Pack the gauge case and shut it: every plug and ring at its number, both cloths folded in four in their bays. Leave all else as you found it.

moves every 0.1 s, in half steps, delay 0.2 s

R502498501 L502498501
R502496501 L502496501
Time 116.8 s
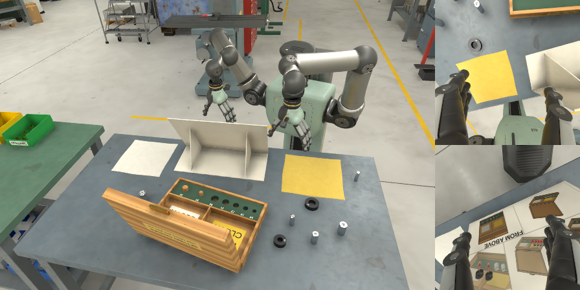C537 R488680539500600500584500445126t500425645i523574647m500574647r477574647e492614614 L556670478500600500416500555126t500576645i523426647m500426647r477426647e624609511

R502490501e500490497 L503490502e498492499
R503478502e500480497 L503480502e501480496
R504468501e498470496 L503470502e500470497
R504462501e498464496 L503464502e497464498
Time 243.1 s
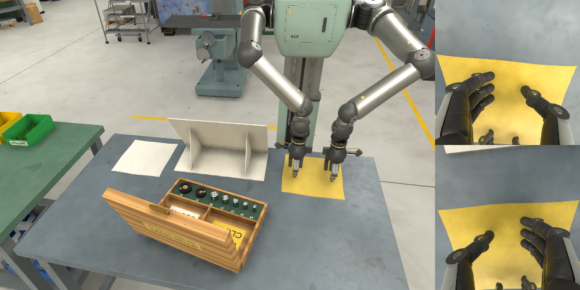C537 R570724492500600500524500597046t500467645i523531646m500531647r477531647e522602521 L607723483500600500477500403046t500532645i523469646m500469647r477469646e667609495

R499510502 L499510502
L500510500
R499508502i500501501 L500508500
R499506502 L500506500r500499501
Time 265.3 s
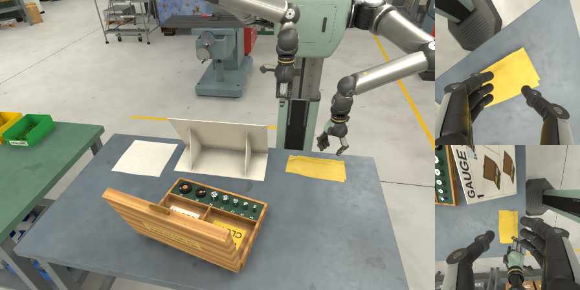C537 R553644511500600500524500597044t500468645i523531647m500530647r477531647e492548541 L609704500499600500567501425049t500534645i523467647m500467647r477467647e675602495

R441478507e473474545 L477506498499466502500
R442478505e468488541 L477506498499466502500
R442478505 L477508498502466501500
R440478504 L478508496502466501500
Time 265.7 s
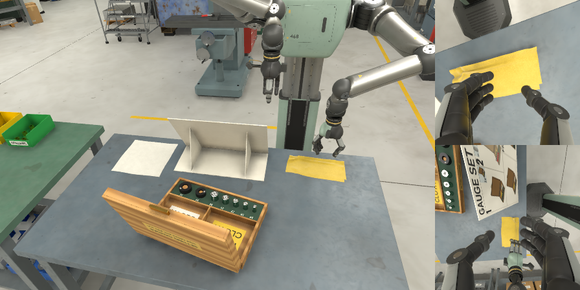C537 R538639512500600500524500597044t500468645i523531647m500530647r477531647e482543554 L603706499499600500585501448049t500534645i523467647m500467647r477467647e670606495

R440480504 L480510498499468502500
R440480504 L481518499499470502500
R437484506 L482538502500482500500
R433488504e474504536 L480556503500494500500
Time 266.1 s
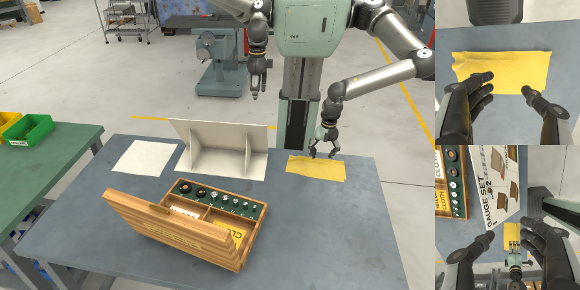C537 R525635512500600500524500597044t500468645i523531647m500530647r477531647e474543562 L598709498498600500595502470049t500534645i523467647m500467647r477467647e667610495

R444494502e483502527 L485550504
R460496501 L490534503
R482496502 L498516503
hold
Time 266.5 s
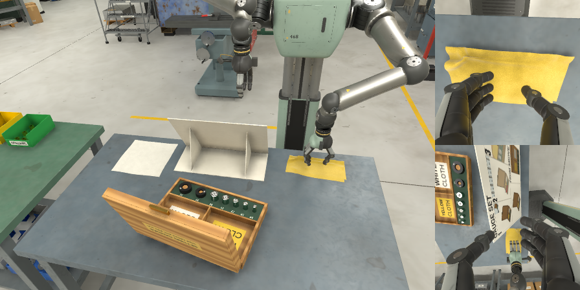C537 R512634512500600500524500597044t500468645i523531647m500530647r477531647e469544570 L595720499499600501596501473049t500534645i523467647m500467647r477467647e662616496

hold
hold
hold
hold
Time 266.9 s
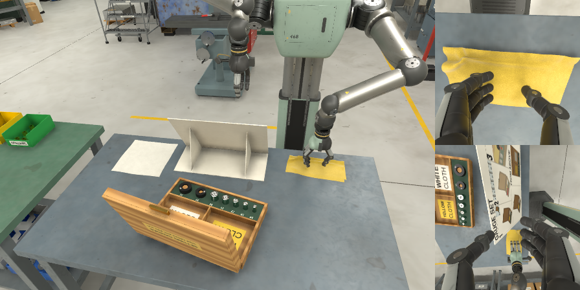C537 R512633512499600500524500597044t500468645i523531647m500530647r477531647e469544570 L595720499498600500596502472049t500534645i523467647m500467647r477467647e662616496

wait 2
R503498502 L503500500
R506498502
hold
R503498502
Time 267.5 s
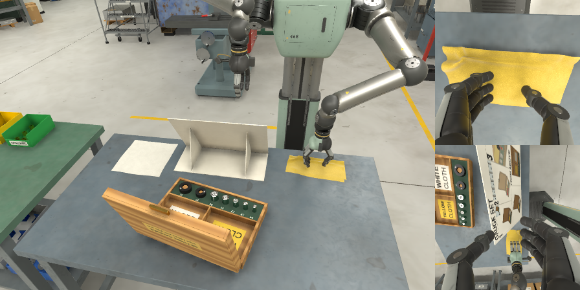C537 R512633512499600500524500597044t500468645i523531647m500530647r477531647e469544570 L595721499498600500596502472049t500534645i523467647m500467647r477467647e662616496

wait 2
L502502501
L503508502
L502512504
L502512504
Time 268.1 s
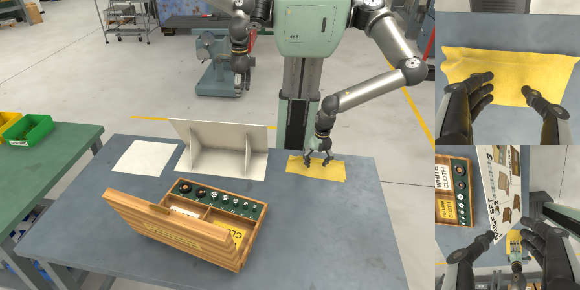C537 R512633512499600500524500597044t500468645i523531647m500530647r477531647e469544570 L595721498498600500596502472049t500534645i523467647m500467647r477467647e662616496

L500512503
L502514504
L503514502
L503514502
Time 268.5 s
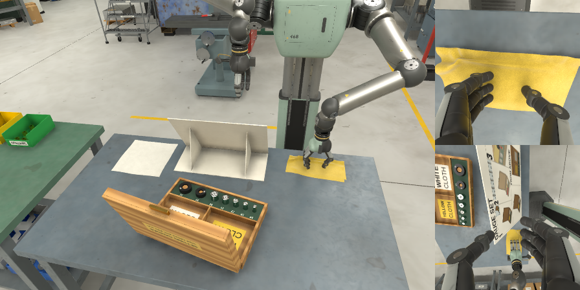C537 R512633512499600500524500597044t500468645i523531647m500530647r477531647e469544570 L595724499498600500596502472049t500534645i523467647m500467647r477467647e661618497

L502514504t500501500
L503510502t500501500
L505506504i500499500m500499500r500499500
hold
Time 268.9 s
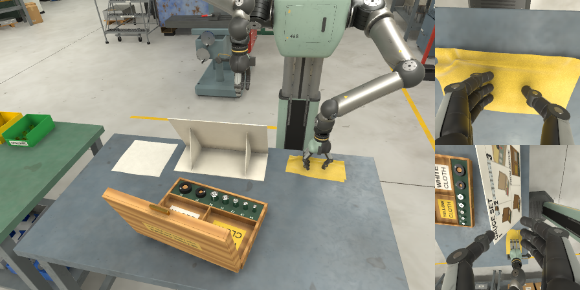C537 R512633513499600500524500597044t500468645i523531647m500530647r477531647e469544570 L595725499499600500596501472049t500534645i523468646m500468647r477468647e661619497

hold
L503504502i500499500m500499500r500499500
hold
Lm500499500r500499500
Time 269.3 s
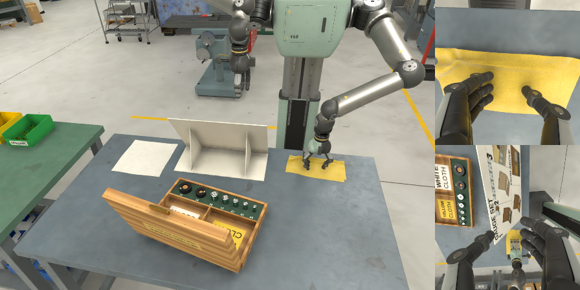C537 R512633512499600500524500597044t500468645i523531647m500530647r477531647e469544570 L595725499499600500596501472049t500534645i523467646m500467646r477467647e661619497

Lt500501500
R502498501 Lr500499500
hold
Lt500502501i500499501
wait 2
Lt500497500i500503500m500503500r500503500
Lt500495500i500505500m500505500r500505500
Li500505500
Lt500495500i500505500m500505500r500505500
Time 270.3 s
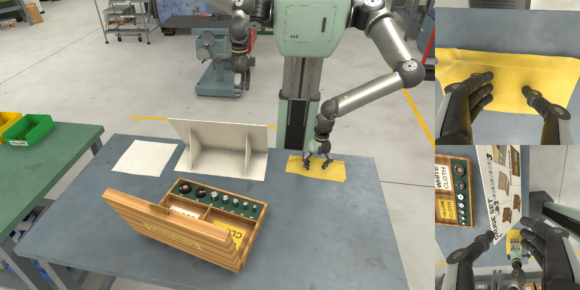C537 R512633512499600500524500597044t500468645i523531647m500530647r477531647e469544570 L595725499499600500596501472049t500534645i523468647m500467646r477467646e661619497

Lt500495500i500505500m500505500r500505500
Li500505500m500505500r500505500
Lt500496500i500505500m500505500r500505500
Lt500496500i500505500m500505500r500505500
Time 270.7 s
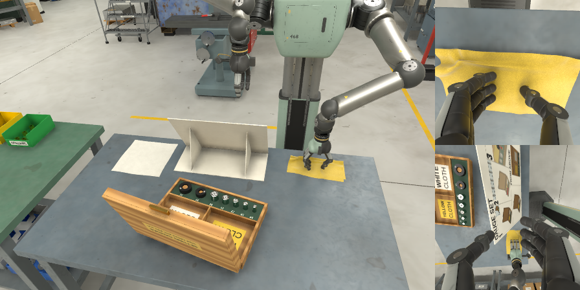C537 R512633512499600500524500597044t500468645i523531647m500530647r477531647e469544570 L595725499499600500596501472039t500530645i523473647m500473646r477473646e661619497

Lt500496500i500505500m500505500r500505500
Lt500496500i500505500m500505500r500505500
Lt500496500i500505500m500504500r500505500
Lt500496500i500505500m500505500r500505500
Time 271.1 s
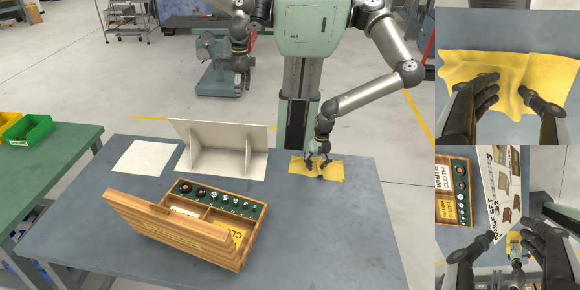C537 R512633512499600500524500597044t500468645i523531647m500530647r477531647e469544570 L595725499499600500596501472029t500527645i523480646m500480646r477480646e661619497

Lt500496500i500505500m500504500r500505500
Lt500496500i500505500m500504500r500505500
Li500505500m500504500r500505500
Lt500496500i500504500m500504500r500505500
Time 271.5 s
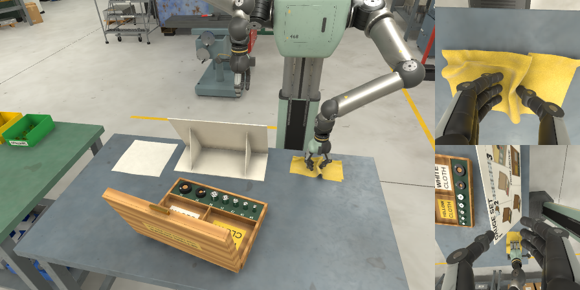C537 R512633512499600500524500597044t500468645i523531647m500530647r477531647e469544570 L595725499499600500596501472021t500523644i523485646m500484646r477485646e661619497

Li500504500m500504500r500505500
Lt500497501i500504500m500504500r500505500
Lt500497501i500504500m500504500r500504500
Lt500497500i500504500m500504500r500504500
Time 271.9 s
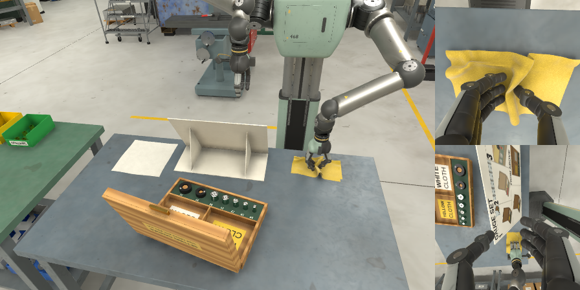C537 R512633512499600500524500597044t500468645i523531647m500530647r477531647e469544570 L595725499498600500596502472013t500519644i523490646m500489646r477490646e661619497

Lt500496500i500504500m500504500r500505500
Lt500496500i500504500m500504500r500505500
Li500504500m500505500r500505500
Lt500496500i500504500m500505500
